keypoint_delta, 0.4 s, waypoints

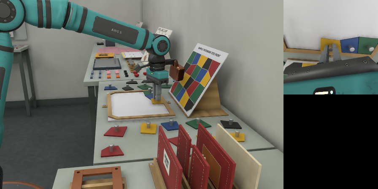R 62 353 1032, 0 100 0, -45 0 90, 13. Camera 383, 0 31 95, 100 1 0

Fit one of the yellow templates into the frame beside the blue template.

R501502500506501489494500515
